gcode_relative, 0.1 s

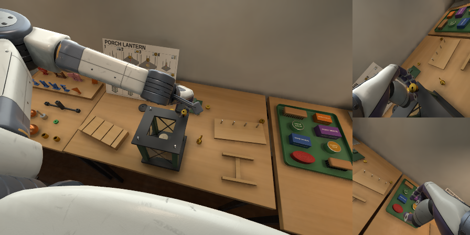R 416 -407 1107, 0 0 -100, 100 -2 0, 22, tips 15 21 124, 15 73 125, 6 43 74, -10 40 66, -21 40 59. L 464 74 994, 0 0 -100, -94 34 0, 17, tips 14 -28 124, 24 -61 126, 6 -60 124, -10 -43 56, -22 -42 51. Base. Head 14 55. Camera 120 17 1453, 56 14 -82, 24 -97 0

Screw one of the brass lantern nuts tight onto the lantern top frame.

T1 G91 G1 X0.0 Y0.0 Z0.0 A0.0 B0.0 C0.0 S22.1
T2 G91 G1 X-0.9 Y0.0 Z-2.2 A0.0 B0.0 C0.0 S2.2
